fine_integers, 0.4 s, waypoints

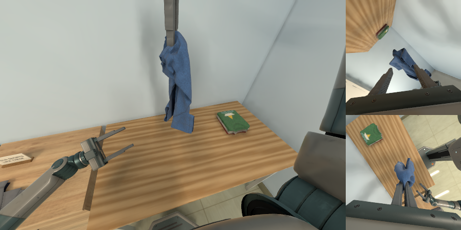R 537 -145 705, 0 0 -100, -76 65 0, 7. L 496 85 350, 19 -97 16, 75 25 62, 75. Base. Head -17 43. Camera 134 -23 786, 70 -22 -68, -30 -95 0
53672,-14522,70529,13059,-28567,62,725,49631,8524,35017,12294,7391,-5801,7494,0,0,0,-3013,7514

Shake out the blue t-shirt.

53809,-14548,71472,7858,-30458,117,564,47456,6729,34133,9733,7754,-6067,7495,3,0,0,-3007,7513
